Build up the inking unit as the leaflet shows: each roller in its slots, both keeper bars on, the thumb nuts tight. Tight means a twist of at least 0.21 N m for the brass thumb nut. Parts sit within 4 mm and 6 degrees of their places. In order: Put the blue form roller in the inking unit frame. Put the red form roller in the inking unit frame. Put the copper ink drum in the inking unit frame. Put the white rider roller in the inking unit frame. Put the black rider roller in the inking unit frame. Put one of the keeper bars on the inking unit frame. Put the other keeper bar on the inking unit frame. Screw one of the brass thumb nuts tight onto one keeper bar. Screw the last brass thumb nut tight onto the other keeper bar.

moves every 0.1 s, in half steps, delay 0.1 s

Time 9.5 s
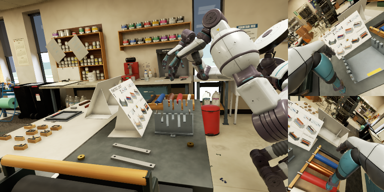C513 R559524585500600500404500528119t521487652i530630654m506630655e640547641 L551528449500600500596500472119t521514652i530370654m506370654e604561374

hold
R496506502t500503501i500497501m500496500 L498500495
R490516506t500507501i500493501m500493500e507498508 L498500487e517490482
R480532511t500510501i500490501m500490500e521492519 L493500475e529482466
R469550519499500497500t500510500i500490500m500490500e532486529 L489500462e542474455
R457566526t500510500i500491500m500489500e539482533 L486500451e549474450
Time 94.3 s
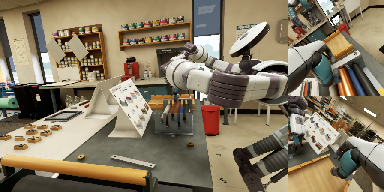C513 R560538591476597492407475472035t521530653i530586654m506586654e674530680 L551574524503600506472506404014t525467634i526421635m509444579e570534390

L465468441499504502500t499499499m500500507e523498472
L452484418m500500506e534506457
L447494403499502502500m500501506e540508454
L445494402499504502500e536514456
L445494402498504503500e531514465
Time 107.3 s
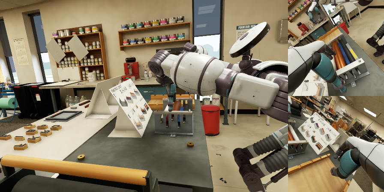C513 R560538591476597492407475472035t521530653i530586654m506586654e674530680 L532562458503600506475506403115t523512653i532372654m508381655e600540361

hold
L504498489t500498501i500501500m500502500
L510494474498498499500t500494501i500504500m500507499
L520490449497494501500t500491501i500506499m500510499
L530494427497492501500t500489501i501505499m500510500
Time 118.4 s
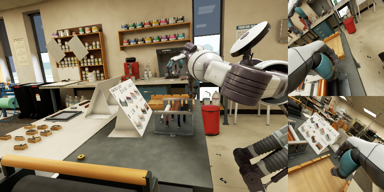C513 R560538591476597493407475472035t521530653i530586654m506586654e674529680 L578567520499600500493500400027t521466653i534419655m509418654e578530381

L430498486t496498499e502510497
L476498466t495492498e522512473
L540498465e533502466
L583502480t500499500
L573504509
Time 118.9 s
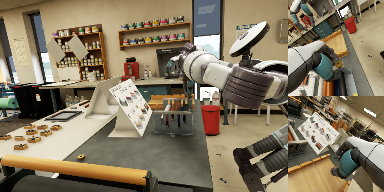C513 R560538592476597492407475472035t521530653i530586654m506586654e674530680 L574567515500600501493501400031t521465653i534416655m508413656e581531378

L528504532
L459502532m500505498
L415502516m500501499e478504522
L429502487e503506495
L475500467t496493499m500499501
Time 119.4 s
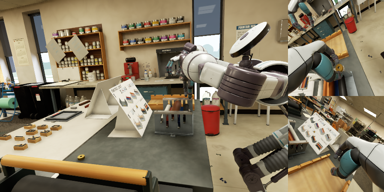C513 R560538591476597492407475472035t521530653i530586654m506586654e674530680 L568567520500600500493500400030t522469654i534419655m509419654e576531383

L541500468t499498500
L584498486
L574500512t501501500e500484504
L526500531i500504499
L460500530i500501500m500504499
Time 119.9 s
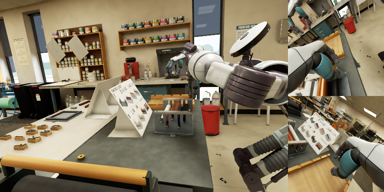C513 R560538591476597492407475472035t521530653i530586654m506586654e674529680 L578567517499600501493500400028t521466653i534418655m509417655e580531379

L418504515
L430502486i500499500
L476500466t495493499
L542498466t499497500e533500466
L585496484t500499500e525492475
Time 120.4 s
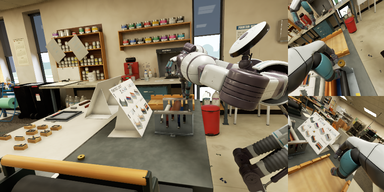C513 R559538592476597492407475472035t521530653i530586654m506586654e674529680 L567568516500600501493501400029t521466653i534415655m509419655e578533381

L574500512i500508499m500499500e501484503
L528500532m501506498
L462502531
L418502515
L429502487i500499500
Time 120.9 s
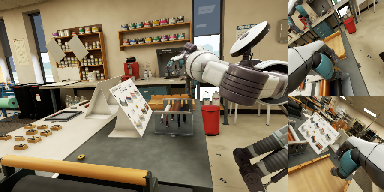C513 R560538591476597492407475472035t521530653i530586654m506586654e674529680 L570567520500600500493500400032t525471654i534419655m509419654e576531383

L475500467t495493499e522510473
L544498467t499498500e533498466
L585496484e525492475
L574500512i500508498m500499500e498492503
L527502534m500506499e476486526
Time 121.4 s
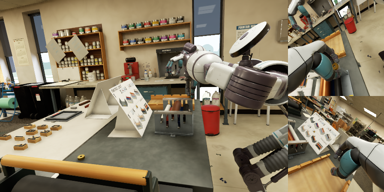C513 R560538592476597492407475472035t521530653i530586654m506586654e674529680 L576567516500600501493501400030t521465654i534417655m509413656e581531378

L460502530i500501500m500504499
L416500514
L430500486t497498499
L475500467t496495498i500498500m500498500
L542500466t499503499i500495500m500495500e533500466
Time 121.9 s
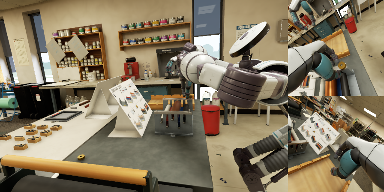C513 R559538592476597492407475472035t521530653i530586654m506586654e674529680 L566568518501600500493500400027t522466654i534418655m509419654e576532382

L580500481t500505500m500495500e528490475
L549502503e505492496
L490502517
L471502515m500504499
L484502507m500501500
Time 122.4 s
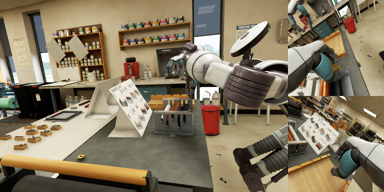C513 R560538591476597493407475472035t521530653i530586654m506586654e674529680 L573568517500600500493500400037t521471653i534413655m509413655e580531379

hold
hold
hold
hold
L474502492t500496500i500504500m500504500
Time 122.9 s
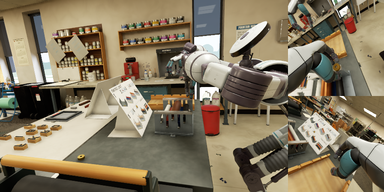C513 R560538591476597492407475472035t521530653i530586654m506586654e674529680 L572568517500600500493500400037t521471653i534413655m509413655e579531380

L463502484t500498500i500502500m500501500
L512500484t500494499i499503499m500503499
L567500492t501492498i499507498m500503498e516494484
L567500512t501492498e499484506
L528500532m500506498
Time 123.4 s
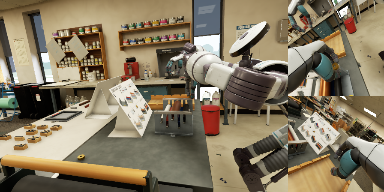C513 R560538591476597492407475472035t521530653i530586654m506586654e674529680 L577568516499600501493501400025t522462652i533418654m509415654e580531379

L463500532i500502500m500505499
L419500516t500498500m500502500
L427502486e502510497
L469502469e522510473
L540500470t498494499i500502500m500502500e530504467
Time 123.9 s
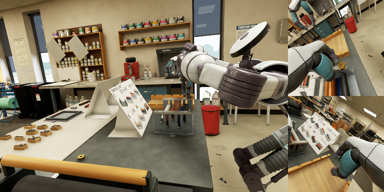C513 R559538591476597492407475472035t521530653i530586654m506586654e674530680 L566568517501600501493501400020t523460652i533419654m509420653e578532381

L585498484t499506502i500499501m500498502e525494475
L575500510t499507502
L529504530i500502500
L460504530m500503499
L416504514e480506519
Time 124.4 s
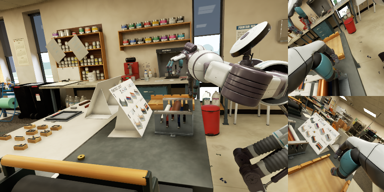C513 R560538591476597493407475472035t521530653i530586654m506586654e674529680 L578567519499600500493500400027t522466653i534418655m509417655e578530381

L430502486e503510495
L478500467t495493499e523506476
L542500466t499498499
L582498482
L571500508m500505499
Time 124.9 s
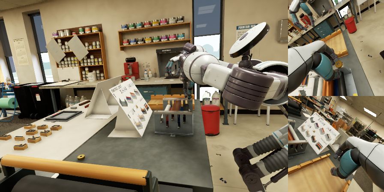C513 R559538592476597492407475472035t521530653i530586654m506586654e674530680 L572568516500600501493501400031t521466653i534413656m509415655e580532379

L527500529i500503499m500507498
L462502531m500506498e472488533
L417504517m500501500
L429502487i500499500m500499500
L478502467t497493499
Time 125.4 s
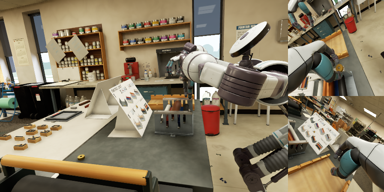C513 R559538592476597492407475472035t521530653i530586654m506586654e674529680 L567568519500600500493500400028t522468653i534419654m509419654e577531382

L544498467t499498500m500499500
L585498484e524494479
L572500511i500506499m500505498e501482503
L526500531m500507498
L459500532t501500500
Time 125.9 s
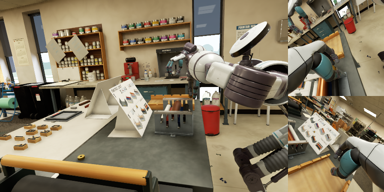C513 R560538591476597492407475472035t521530653i530586654m506586654e674529680 L578568517499600501493501400028t521466653i534418654m509417654e580531379

L416502514m500501500
L428500485t496498500m500499501
L473500466t493492499
L543498469e531498469
L585498484m500499500e525492475
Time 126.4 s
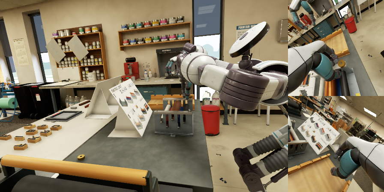C513 R559538592476597492407475472035t521530653i530586654m506586654e674530680 L569568516500600501493501400030t521465653i534411656m509419655e579532379

L575500513t500501500e499484506
L528500532i500504500
L459500532i500501500m500504499
L419504516m500501500
L453502494t496497499
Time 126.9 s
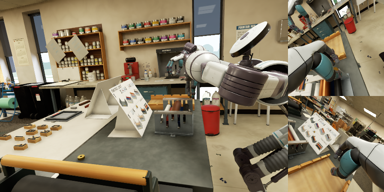C513 R560538591476597493407475472035t521530653i530586654m506586654e674529680 L573568520500600500493500400033t527472654i534419655m509418654e577530382

L510502483t495494499i500502500m500502500e517500482
L530500483499502502500i500505500m500505500
L517496491500504500500m500505500
Li499500500m500505500
Lt501496499i499502499m500501499
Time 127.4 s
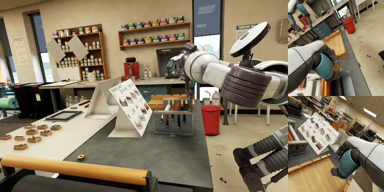C513 R560538591476597492407475472035t521530653i530586654m506586654e674530680 L573568518500600500491500400025t521467654i534422655m509422655e578531381

L498502499500500500500t501493498i499503499m500502498
Lt501490498i500505499m500503498
hold
Li499506499m500504499
Li499506498
hold
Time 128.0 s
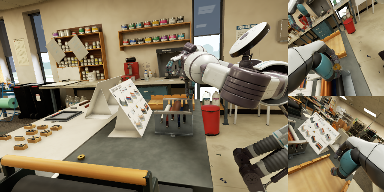C513 R560538592476597492407475472035t521530653i530586654m506586654e674530680 L572568518500600500491500400021t521464653i534422655m509423654e578531380

Lt501489498i499507498m499505498
L501500498500504500500t503479494i498512497m499510496
L501500498500508500500t504469489i497517494m499515493
L500500500500514500500t504472490i498516494m499513494
L500500500500520500500t504470490i498519494m499515494
L501500498500526500500t504471490i498518494m499514494
L501500498500530500500t502476492i497515495m500510496
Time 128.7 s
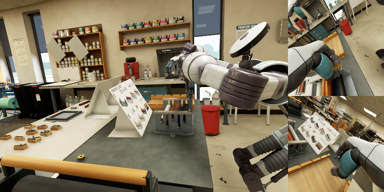C513 R560538591476597492407475472035t521530653i530586654m506586654e674530680 L572568518500600501481501402018t522462653i534422655m508425654e577533382

L501500498500532500500t502474491i496518494m500511495
L501500498500532500500t502470489i496520493m500512494e483504522
L501500498498534499500t501469488m500513494
L501500498498534499500t500469488i497521492
L501500498500534500500i497522492
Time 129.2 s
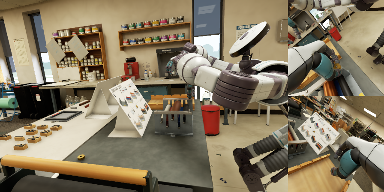C513 R560538592476597492407475472035t521530653i530586654m506586654e674529680 L572568518500600501455501411017t525462653i533421655m508427653e573535386

L502498497499532502500t498470488m500511495e482498524
L502500497497524501500
L504498498498516499500
L504498498500512500500t496471489
L504500498500512500500
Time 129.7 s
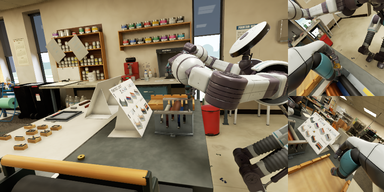C513 R559538592476597492407475472035t521530653i530586654m506586654e674529680 L572568518500600501435501424016t526461653i534422655m508427653e568536392

L504498498498512499500
L502498497497512501500t495471488
L502500497499512502500
L503498495500512500500
L503498495500512500500t494471489
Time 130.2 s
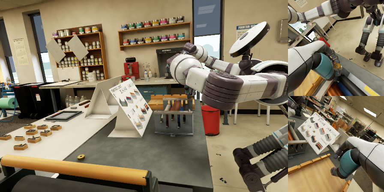C513 R560538592476597492407475472035t521530653i530586654m506586654e674529680 L572568518500600501429500430016t526461652i534422655m508427653e566536394

L502498497500512500500
L503498495500514500500
L503498495497512501500
L502498497497508501500t493471489m500510496
hold
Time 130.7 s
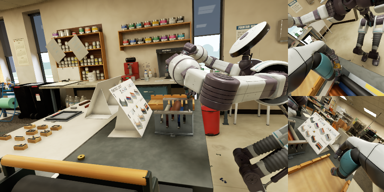C513 R559538592476597492407475472035t521530653i530586654m506586654e674529680 L572568518500600501422501437016t525461653i534422655m508427653e565537397

L501500498500498500500
hold
hold
L501500498500502500500
Lt493471489
Lt496485495i498511497m500505498
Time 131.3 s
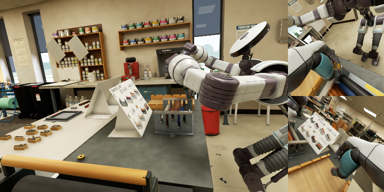C513 R560538592476597492407475472035t521530653i530586654m506586654e674529680 L572568518501600501423501437016t524461653i534422655m508427654e565537397

L501498498t501500500i500500501m500501500
Lt501500500i500499500m500499500
Lt500501500
Li500500499m500499499
Li500499500m500499500
L498492499t499504500i500495500m500494500
L499480497t498508499i499492499m501487500
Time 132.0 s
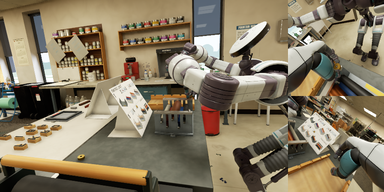C513 R560538591476597492407475472035t521530653i530586654m506586654e674529680 L572567518501600501422501437024t524465653i534418655m508423654e564537397

L491466492500496500500t498503500i499498499m501492500
L473452482500490500500t498503500i500498499m501495500
L449450464500480500500t499505500i500497500m500496500e522478469
L426460444500470500500t499504500
L411474434500464500500
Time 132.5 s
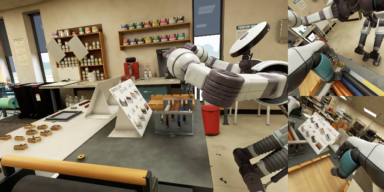C513 R560538592476597492407475472035t521530653i530586654m506586654e674529680 L564558513501600501429501429040t522472653i534412654m509412654e567534394

L406480431500464500500
L407486429499464502500e535502458
L410492428499464502500e537498459
L411496426499462502500e535500462
L410500424499462502500e529506468
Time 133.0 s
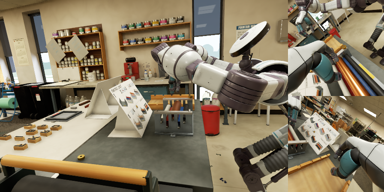C513 R560538592476597492407475472035t521530653i530586654m506586654e674529680 L538553492501600501459502409042t521473653i534411654m509411654e578535380

L408502423499464502500e527506472
L408502423499464502500e525502475
L410502424499464502500e521504480
L412500425499462502500e515502486
L412500425499462502500e510502490
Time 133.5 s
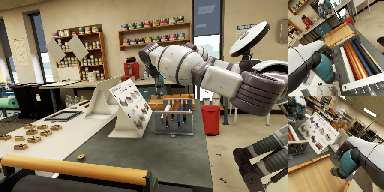C513 R560538591476597492407475472035t521530653i530586654m506586654e674529680 L514553472501600502492502400042t521473653i534411654m509411654e584536374

L409500425496462502500e508498493
L409500425496464502500e504498498
L409500425499464502500e499496502
L409502425499464502500e498494503
L409500425498462503500
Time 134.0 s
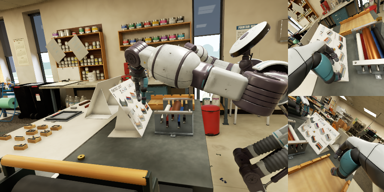C513 R560538591476597492407475472035t521530653i530586654m506586654e674529680 L490553452501600501525501403042t521473653i534411654m509411654e584535374

L411498426498462503500
L411498426498462503500
L410502428499464502500
L407508429497464501500e478488527
L405520432496462502500e478488527
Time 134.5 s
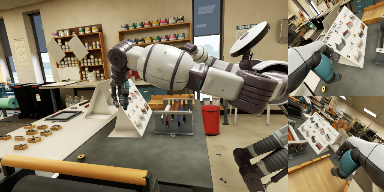C513 R560538591476597493407475472035t521530653i530586654m506586654e674529680 L469553434501600502553501415042t521473653i534411654m509411654e581534377

L406530439496460502500
L408546448498460503500
L409560458498462503500
L410570465496462502500
L412576468496462502500
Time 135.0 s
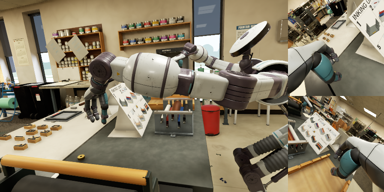C513 R560538591476597493407475472035t521530653i530586654m506586654e674529680 L445564419501600501579500438042t521473653i534411654m509411654e573534386

L417574471496464502500e460516553
L424570475498466503500e459514555
L436556482498474503500
L456540489496482502500
L475520495496490502500
